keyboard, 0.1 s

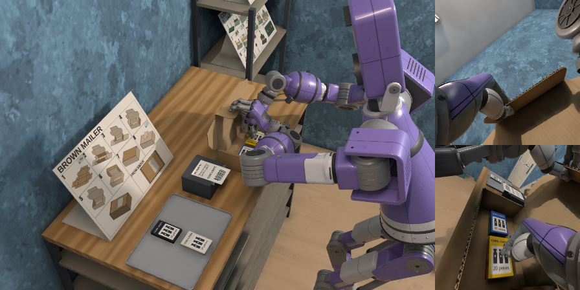R 137 1207 1352, -1 100 0, -77 0 -63, 0, tips 15 55 119, 22 46 124, 6 50 124, -13 50 122. L 58 1021 1287, -90 16 41, 14 99 -7, 0, tips 15 -39 124, 19 -52 126, 6 -52 124, -12 -52 121. Base. Camera 2067, 0 68 73, 100 0 0

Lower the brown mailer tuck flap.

R> r1 L> d2 r4 s1 thumb 1 1 0 index -1 -1 0 middle 0 -2 0 ring 0 -2 0
